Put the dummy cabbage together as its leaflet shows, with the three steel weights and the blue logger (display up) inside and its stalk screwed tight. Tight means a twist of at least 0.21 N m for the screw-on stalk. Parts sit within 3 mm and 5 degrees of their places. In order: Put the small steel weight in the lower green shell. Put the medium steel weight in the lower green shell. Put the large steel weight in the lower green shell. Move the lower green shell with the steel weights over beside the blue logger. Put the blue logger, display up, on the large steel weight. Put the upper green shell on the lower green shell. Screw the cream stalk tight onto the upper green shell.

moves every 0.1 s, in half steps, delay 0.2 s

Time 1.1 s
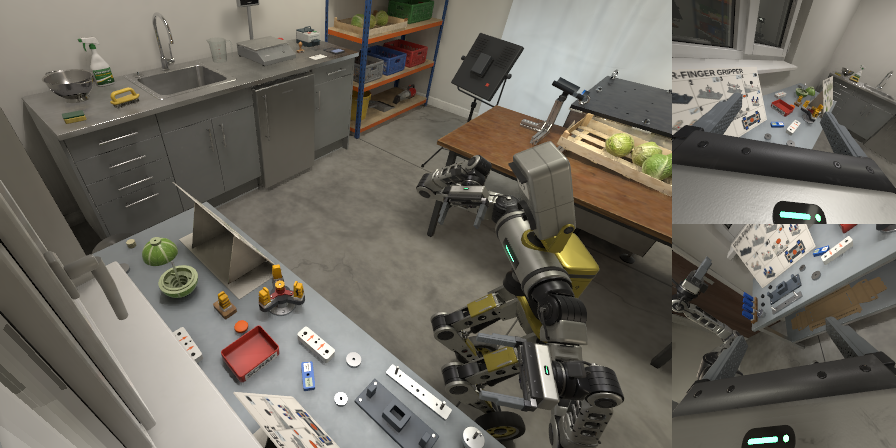C540 R602680466461550422433543561110e602704554 L580668345403507521521492598110e653734335

hold
R500496500 L500496500
R500488500e500488500 L500488500e500488500
R500474500e500474500 L500474500e500476502
R500464500e500464500 L500464500e500464502
R500456500e500456500 L500456500e500456498
R500448500e498450498 L500450500e500450494
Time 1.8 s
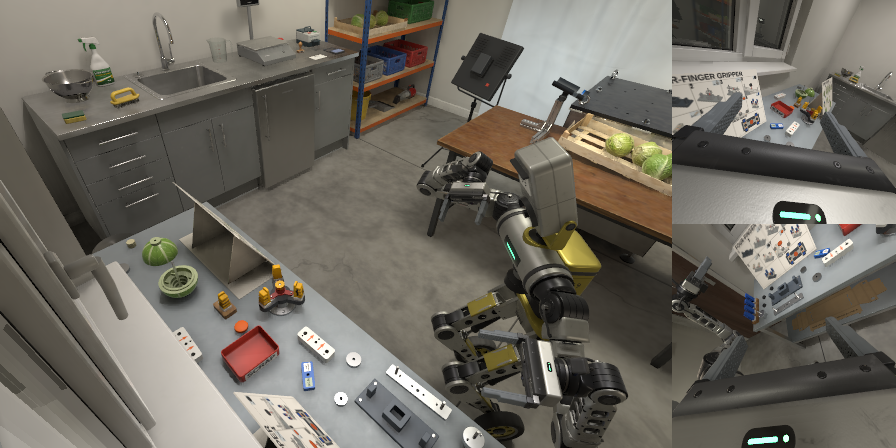C540 R602675466461550422433543561110e602701554 L580664345402507521521492598110e653731335

R500452500e498454498 L500452500e500454496
R500460500e500460500 L500460500e500460500
R500462500e500462500 L500462500e500462500
R500464500e500464500 L500462500e500464500
R500462500e500462500 L500462500e500462500
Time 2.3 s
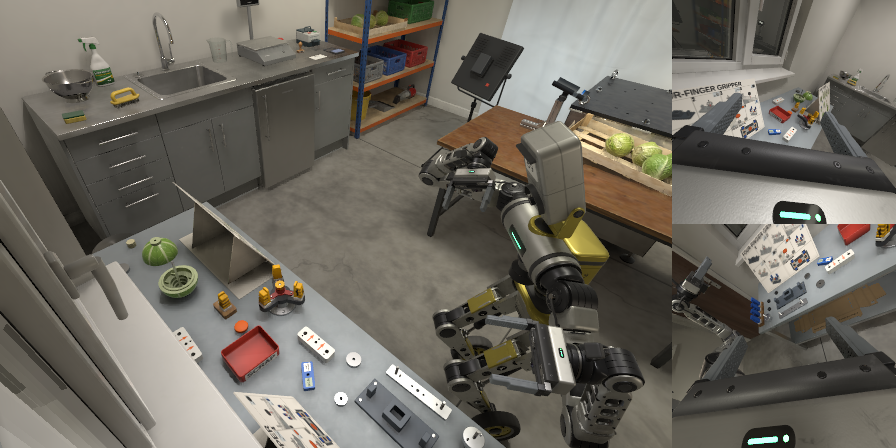C540 R602662466461550422433543561110e601686554 L580650345403507521521492598110e653716334

R500460500e500460500 L500460500e500460500
R500460500e500460500 L500460500e500460500
R500462500e500462500 L500462500e500462500
R500464500e500464500 L500464500e500464500
R500466500e500464500 L500466500e500466502
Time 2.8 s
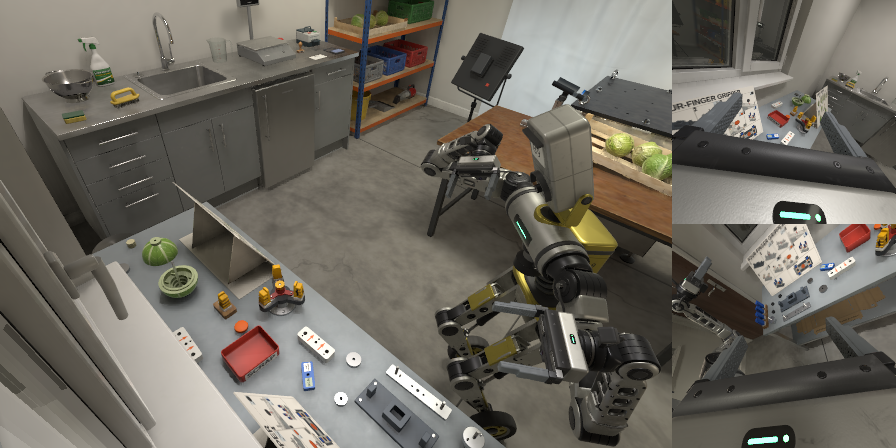C540 R602651466461550422433543561110e601675554 L580639345403507521521492598110e652705334

R500464500e500464500 L500464500e500464502
R500460500e500460500 L500462500e500462500
R500464500e500464502 L500464500e500464502
R500476500e504474504 L500474500e500474508
R500488500 L500488500
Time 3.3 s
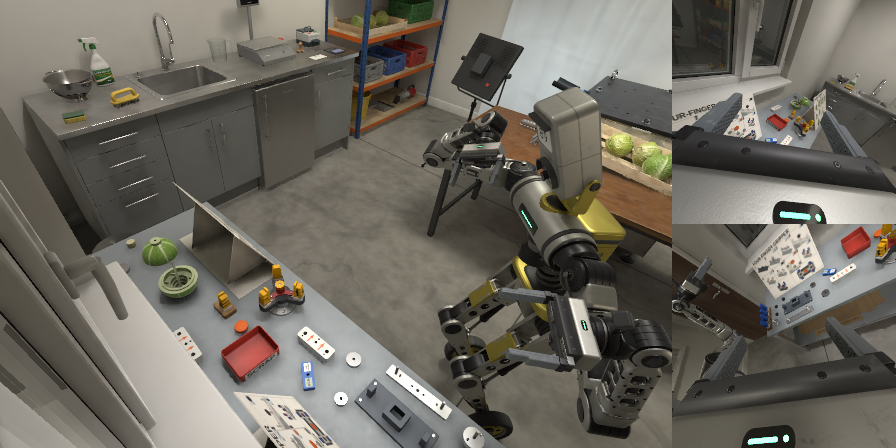C540 R602641466461550422433543561110e601665554 L580629345403507521521492598110e652695334

hold
R500500500
hold
hold
L486522504500498494500
L470548507498496488491
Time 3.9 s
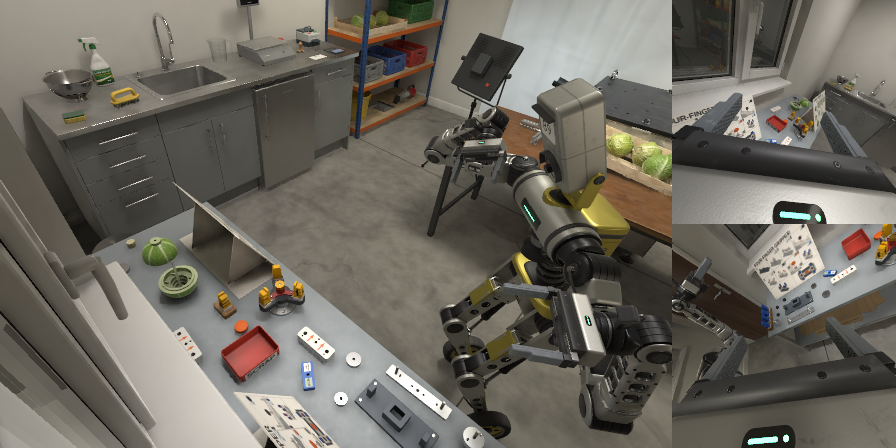C540 R602639466461550422433543561110e602664554 L580628345403507521521492598110e652694335

L458572511498494484500
L450588515498492480500
L444594515498490476500
L444594515498490476488
L444594515498490476500
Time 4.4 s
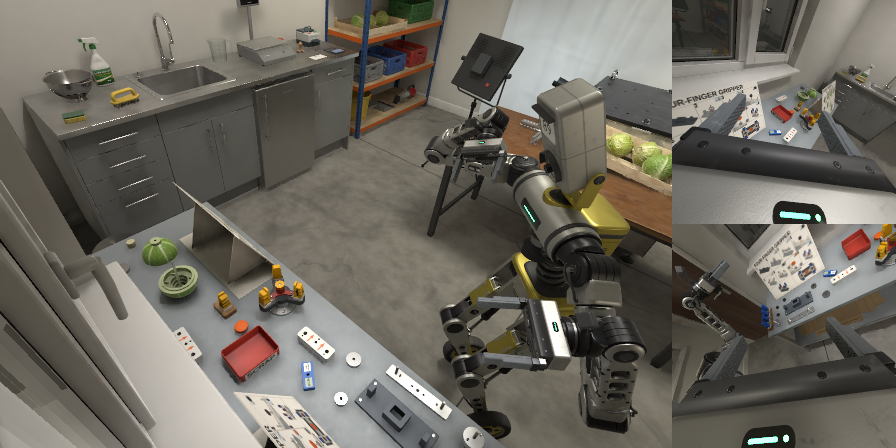C540 R602639466461550422433543561110e602664554 L569645348404521516514491599101e655698338

L444596515498490476500
L446596515498490478500
L446596515498490478488
L446594515498492476500
L444592515498492476500
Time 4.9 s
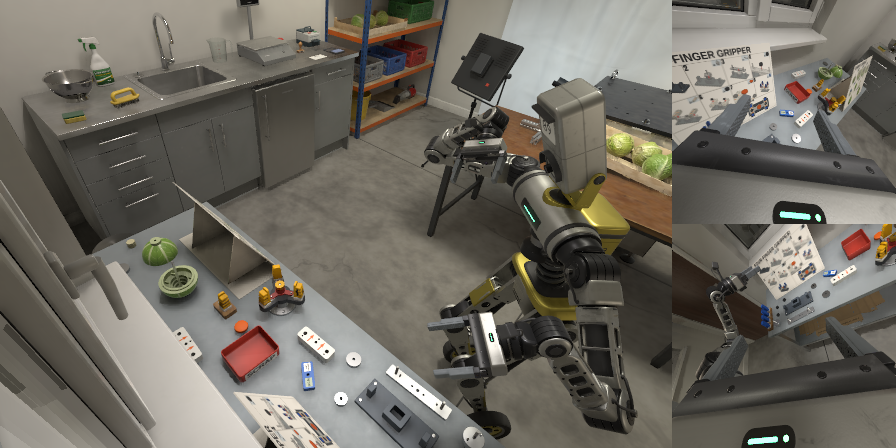C540 R602639466461550422433543561110e602664554 L553672352410542506502490600078e655696337

L444592515498490476500
L446592515498490478488
L446594515498490478500
L446594517498490476500
L446592517498492476500
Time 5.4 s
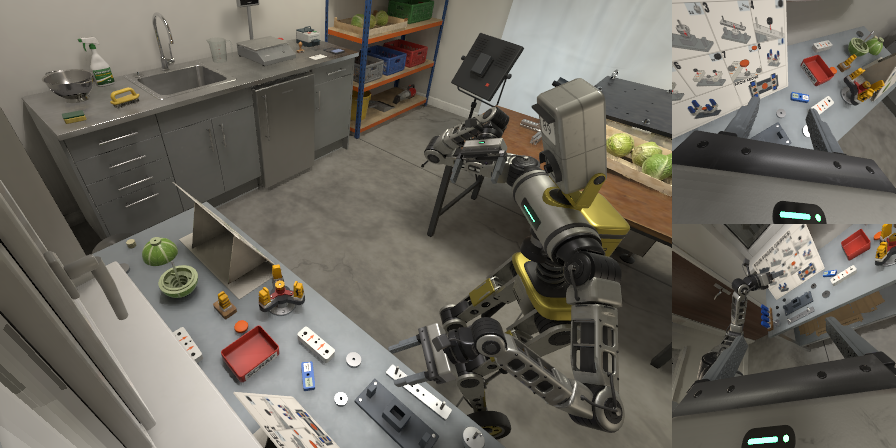C540 R602639466461550422433543561110e602664554 L538698356421562498492493599065e642696339

L446592517498492478487
L446592515498490478500
L448592515498490476500
L450590517500490476500
L454584515502490480500
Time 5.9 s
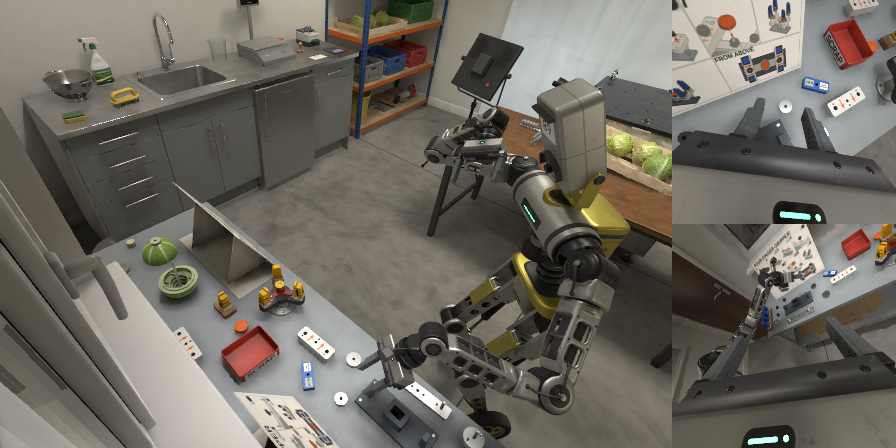C540 R602639466461550422433543561110e602664554 L523725361438578490482498598052e624701353

L466566513502494484500
L478546510502496490500e466488527
L488522504500496494500e482486510
L496504500500498498500e494494502
hold
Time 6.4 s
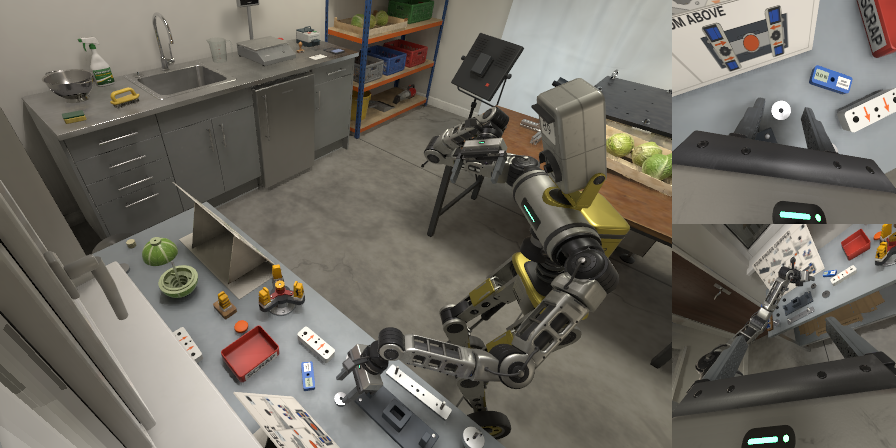C540 R602639466461550422433543561110e602664554 L514743364451586488476500597052e613700363

L500500500
L500504500
L498516500
L496530498
L496542498
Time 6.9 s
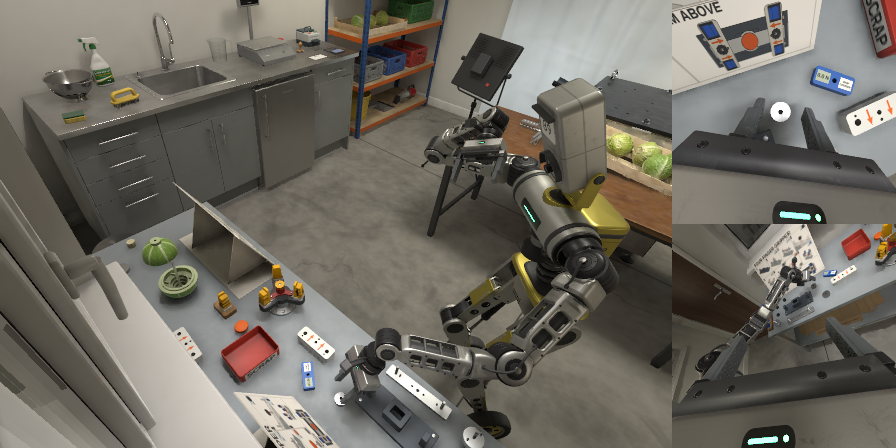C540 R602639466461550422433543561110e602664554 L514744364452587487475500597052e612700364

L498544500
L498538502
L500530500
L500520500e500498498
L500510500500500500460e498494494
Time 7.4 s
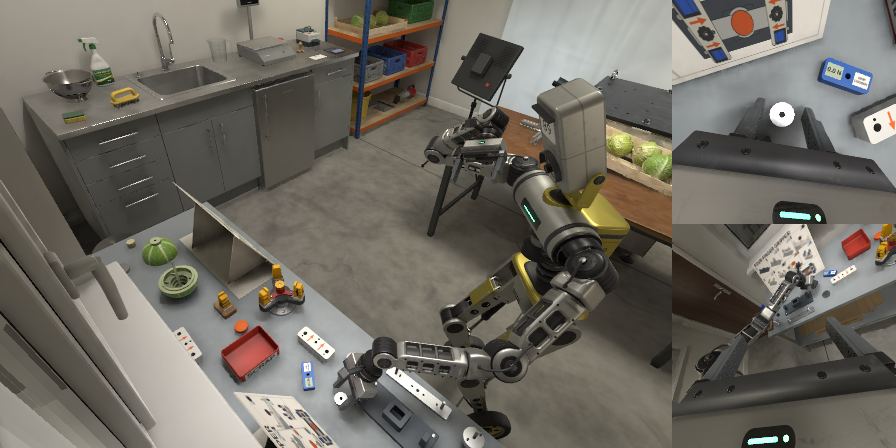C540 R602639466461550422433543561110e602664554 L513754364452587487475500597052e611701366

L498504498500500500460e500494496
L500504498500500500460
L500504500500500500490
L502504500500500500490
L502504500500500500490
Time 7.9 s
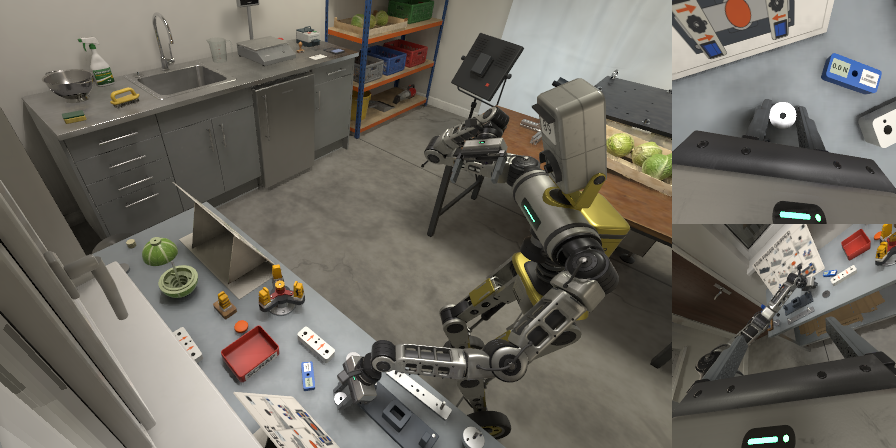C540 R602639466461550422433543561110e602664554 L513757364451587487475500597035e611701366

hold
hold
hold
L502480502
L508454506
L524432520500504500500
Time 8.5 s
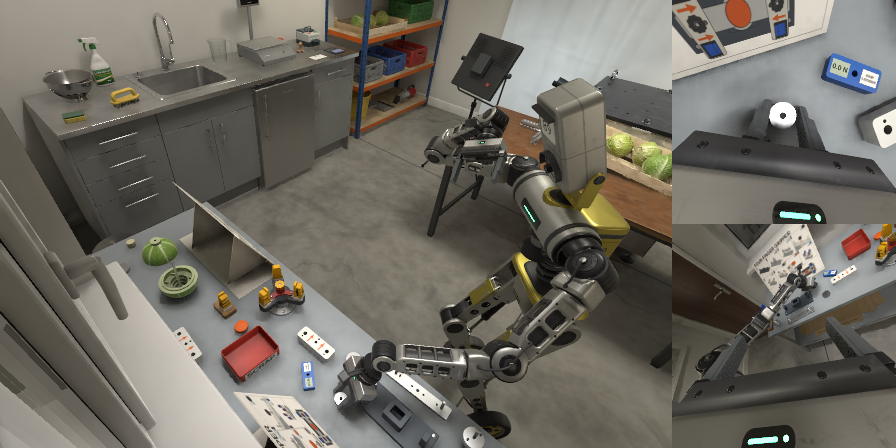C540 R602639466461550422433543561110e602664554 L513756364451587487475500597035e611701366

L541428537500508500500
L553428549502510500500
L559428553502512498500
L561428553500512498500
L561428553500510500500
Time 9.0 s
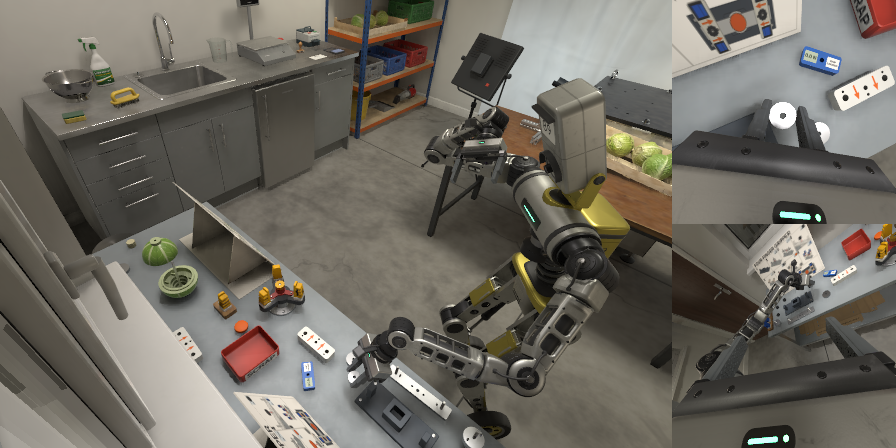C540 R602639466461550422433543561110e602664554 L524736374450586491482500598035e619700355

L561428555500510500500
L561430555500512498500
L561430555500512498500e498494496
L559430553500512500500
L557436553500510500500e488482496
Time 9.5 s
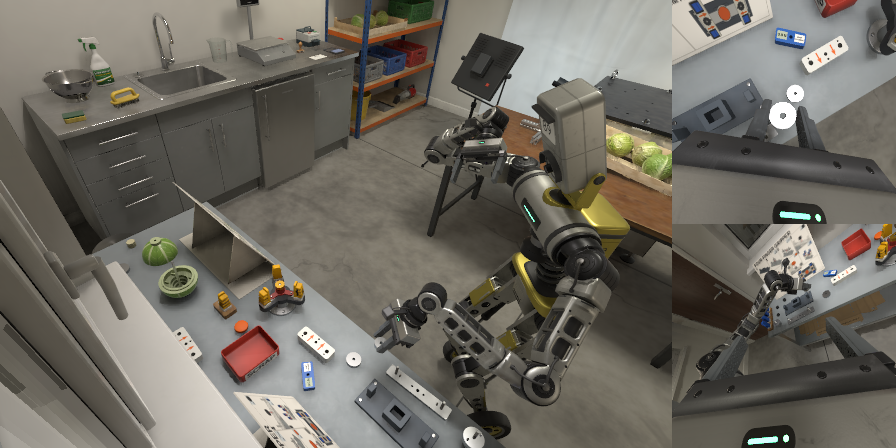C540 R602639466461550422433543561110e602664554 L542716389450586496493500600035e622697351

L553450549500510498500e486474492
L543480539500508498500e494486494
L530504526502506500500
L514508514
L504504504
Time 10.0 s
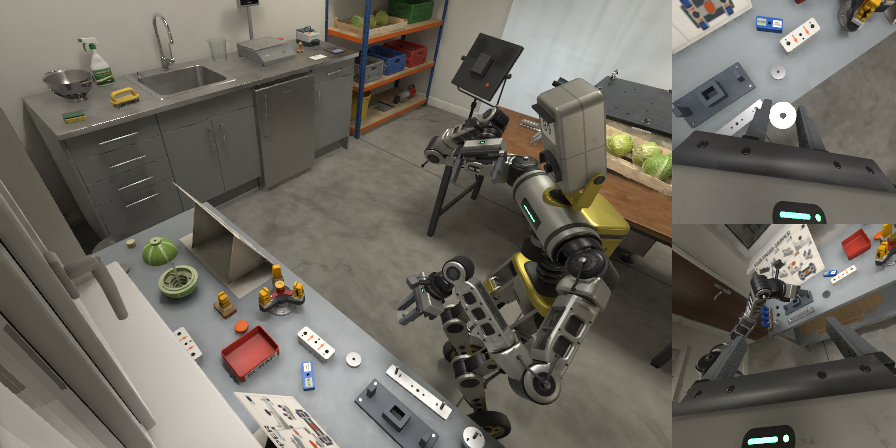C540 R602639466461550422433543561110e602664554 L554707400450586500501500600035e620694349

hold
hold
hold
B505500494
B514500483
B525499471
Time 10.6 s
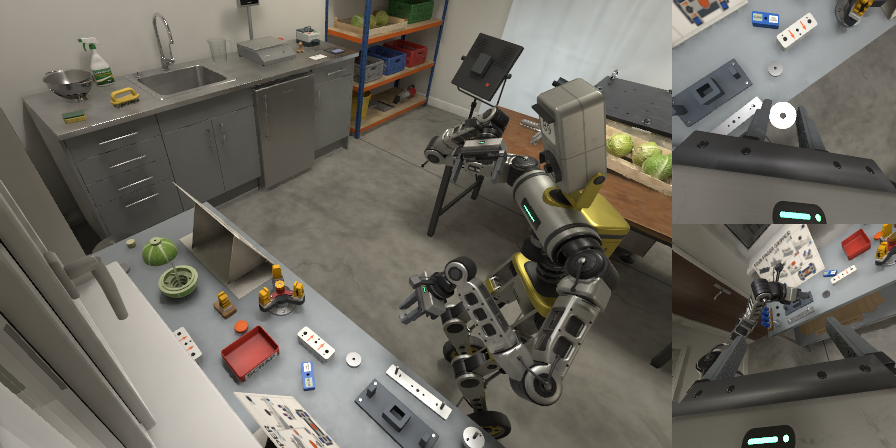C540 R602639466461550422433543561110e602664554 L555708401450586501501499600035e621694349

L496502502 B534499460
B542498449
L498500502 B549497441
B554497434
B559496429
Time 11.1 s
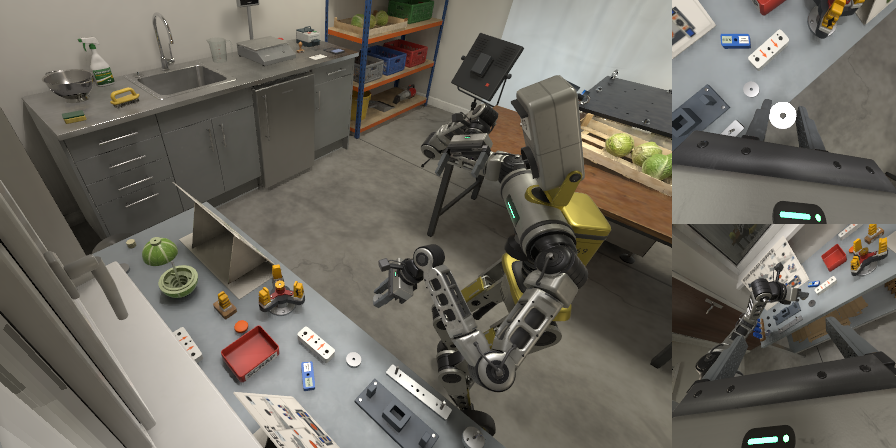C540 R589639476452550428441543569110e600664564 L534708417450586507513499599035e593694358

R500500502 L500498502 B562496426
B562496424
B561496425
B560495427
B557496432
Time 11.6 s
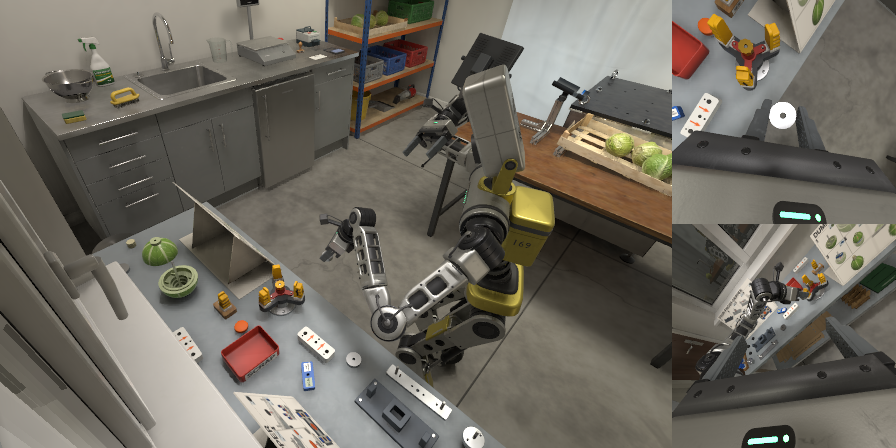C540 R565639503434550444462543582110e600664585 L496708462454587521540499592035e537694389

B551497438
B544498446
B536498455
B528499466
L500498497 B519500477
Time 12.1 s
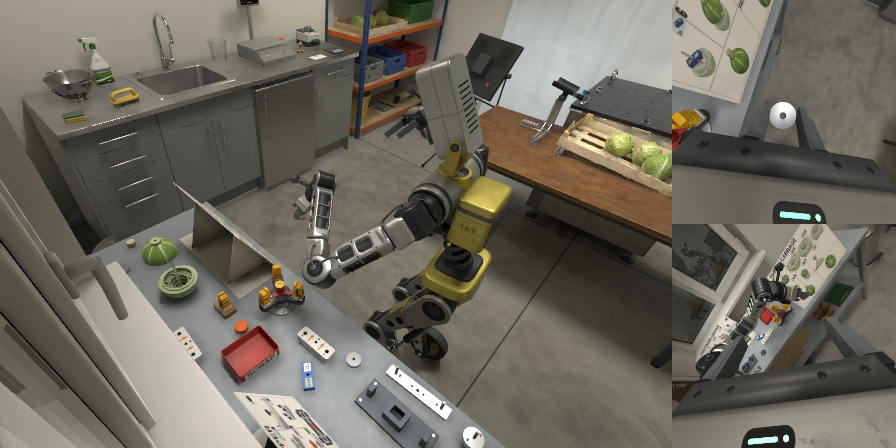C540 R551639535421550463486543589110e606664605 L473708514461587532563500578035e490694436

B509500489
R499500496 L500498494 B507500503
L502498496 B516500518
R497500500 B530501533
L496504501 B544502546
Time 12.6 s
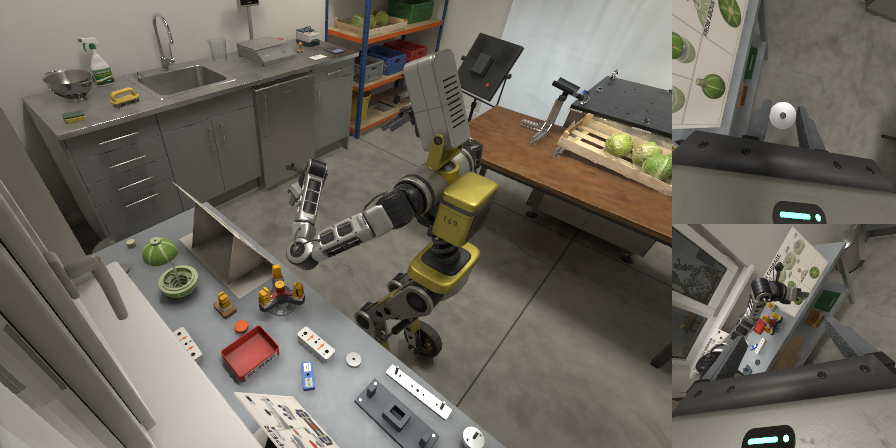C540 R547639543420549467490543590110e602664611 L469707525462586534567500575035e483694443

B553503555
B558503560
R497500499 B558503561
L499500498 B555503558
B547502550
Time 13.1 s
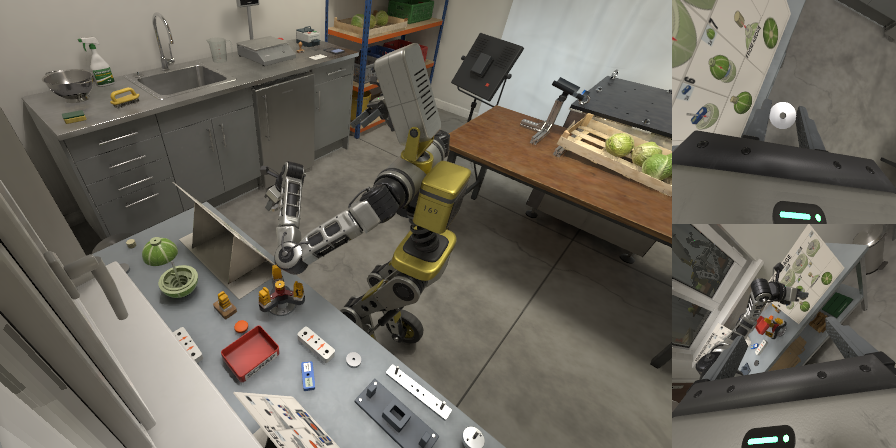C540 R515639548428550452472543586110e553664626 L442708515457586526551499586035e472694437

B537502539
L503498501 B523501525
B509500510
L503496503
hold
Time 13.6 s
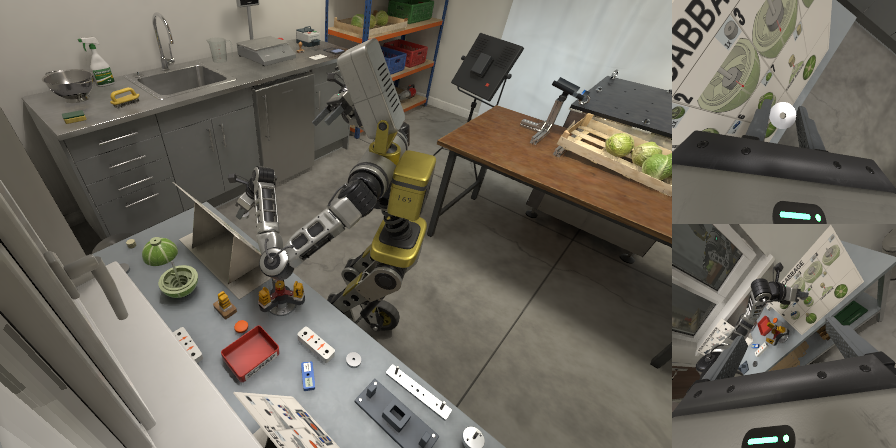C540 R490639548436550442460543581110e523664630 L423708504454587519537499593035e466694432

R501500502 L500500500
hold
hold
hold
L496474495
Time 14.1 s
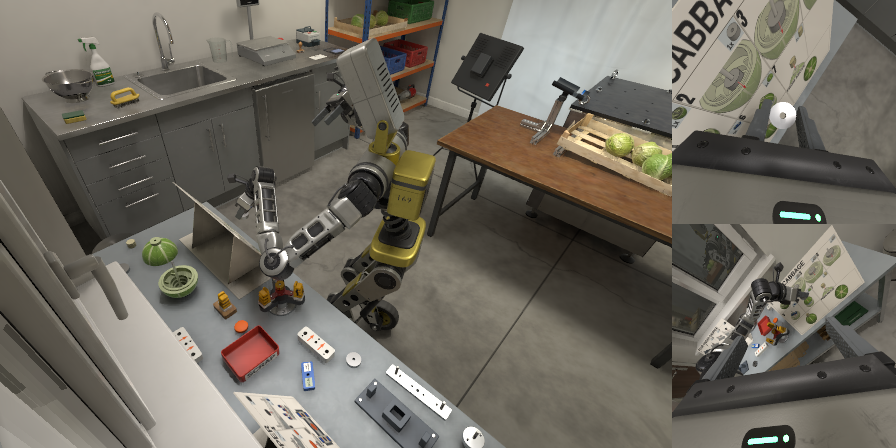C540 R491639548436550442460543581110e523664630 L424708504453586519537499593035e466694433

L490446489500502500500e480458492
L482424481500504500500e474432482
L474412471500504500500e479430478
L463412456500504500500e488440479
L452422445500504500500e499440468
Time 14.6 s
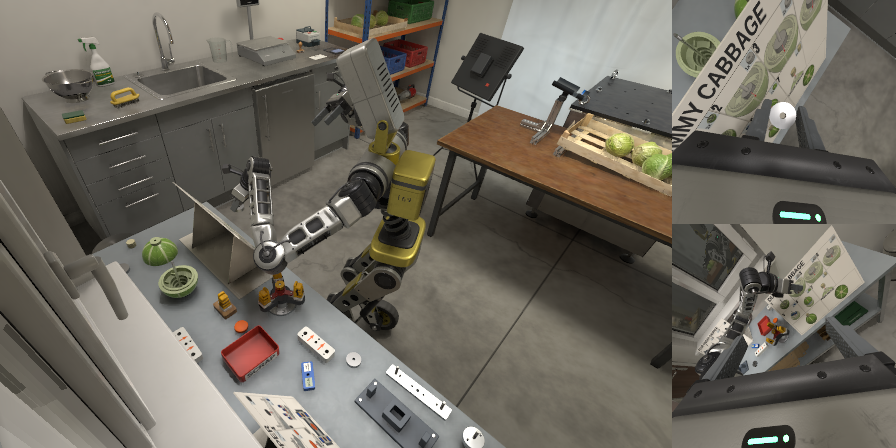C540 R491639548436550442460543581110e523664631 L420692500454586520539500592035e461682430

L443442433500504500500e510452462
L436460426501504502500
L430478421501504502500
L430494419500504500500
L432516421498504501500
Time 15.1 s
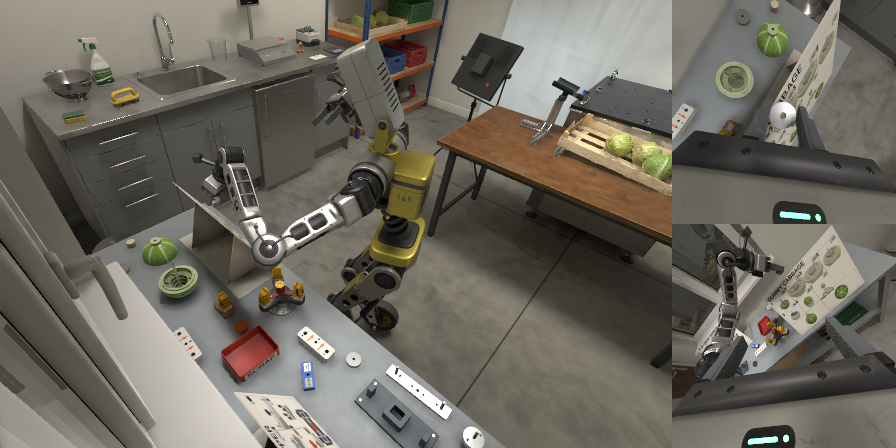C540 R491639548436550442460543581110e523664631 L406678484455586522543499590035e463672423

L436536426499504503500
L442558436501504502500
L452576445500504500500
L463592456498504501500
L470598466499504503500
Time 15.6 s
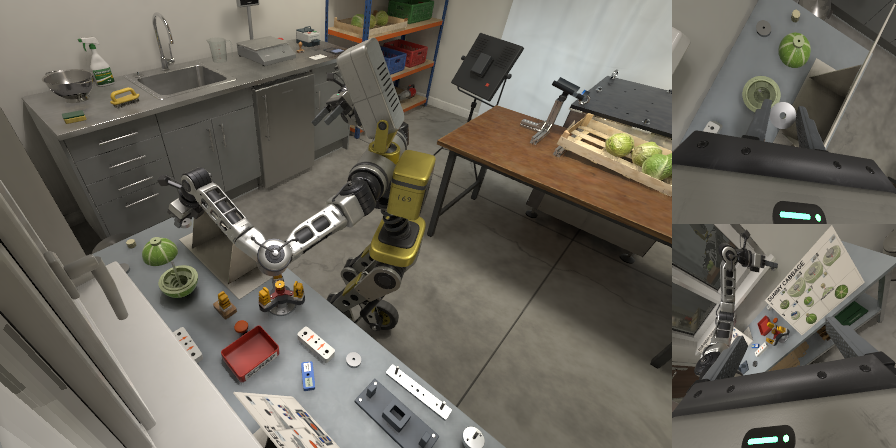C540 R491639548436550442460543581110e523664631 L387690463456586524547499588035e468673416

L474598471500504500500
L477594472500504500500
L482574479
L489550487
L496524495
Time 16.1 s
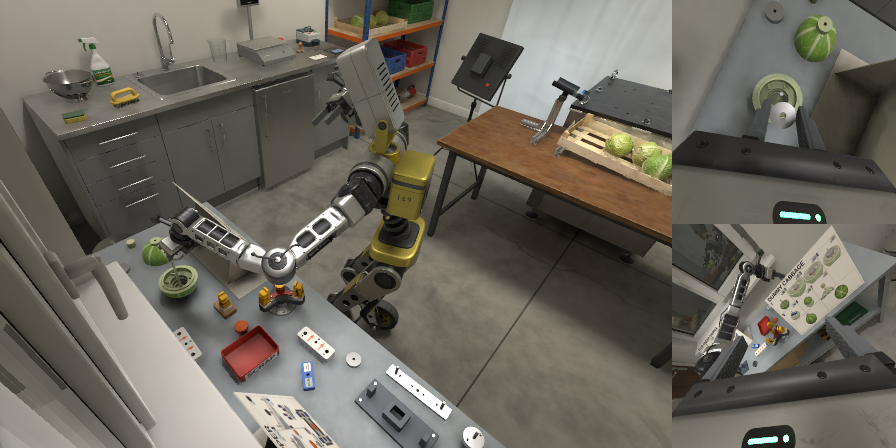C540 R491639548436550442460543581110e523664631 L380713455456586526550500586035e470678416

L499508498
hold
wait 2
L500498500500502500500
L494500507
L479504518
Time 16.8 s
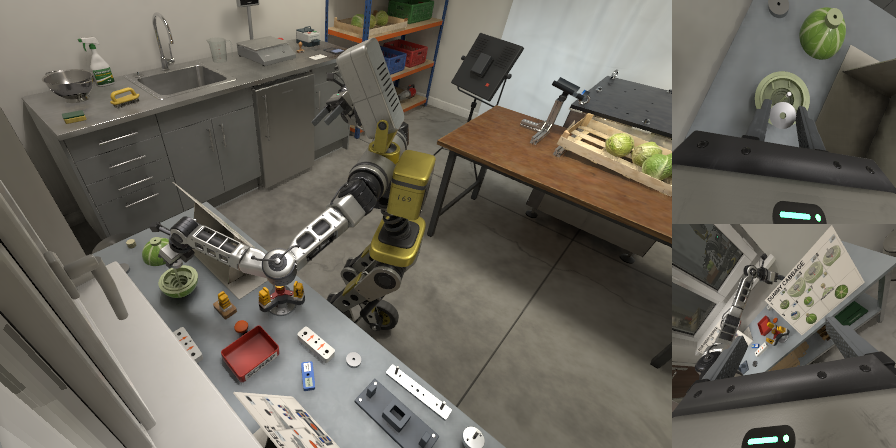C540 R491639548436550442460543581110e523664631 L379718453456586525550500587035e471680416

L471508526
L470508524
L478506517
L490502508
hold
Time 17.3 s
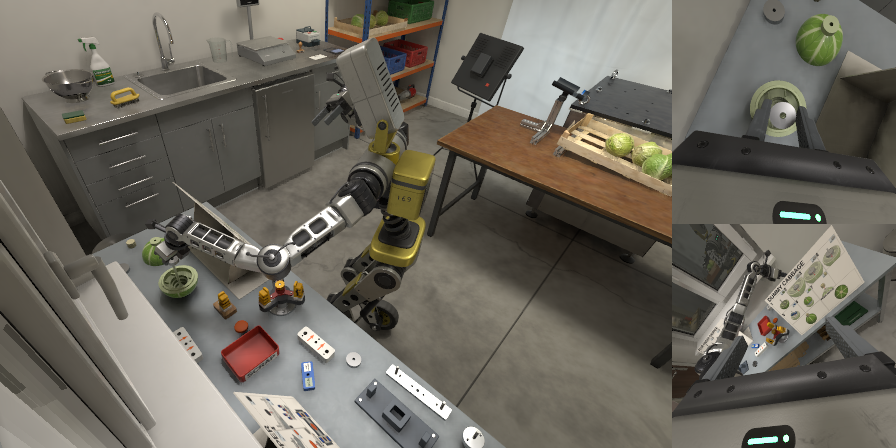C540 R491639548436550442460543581110e523664631 L373719458457586526551500586035e466681423

hold
hold
L500504500
L499510498
L499514498
L500512500
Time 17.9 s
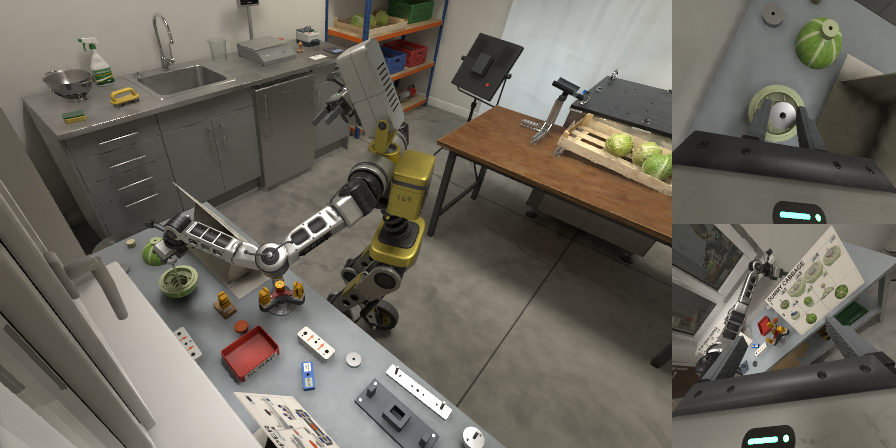C540 R491639548436550442460543581110e523664631 L372720459456586526551500586035e465682424

hold
hold
L500500500
hold
L500504500
L502520499
